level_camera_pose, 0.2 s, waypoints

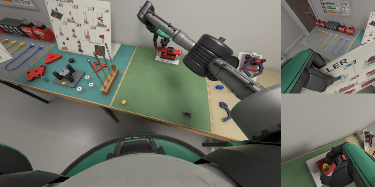R 128 377 564, 5 100 2, 95 -5 30, 30, tips 15 24 124, 24 69 125, 6 69 125, -10 41 62, -21 39 56. L -653 -8 171, 26 96 10, 67 -11 -73, 0, tips 15 -35 124, 20 -48 125, 4 -48 123, -13 -47 122, -28 -49 109. Base. Head -6 56. Camera 1314, 1 87 49, 100 -1 0
R532594391505600502595495530030t500500500i500500500m500500500r500500500l500500500 L337498293526596510567489427000t500500500i500500500m500500500r500500500l500500500 B500500500 E500500

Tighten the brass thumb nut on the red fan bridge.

R532593391504600503584495554030r500500501l500500502 Lt502479492i500516493m500506497r500499500l500499500
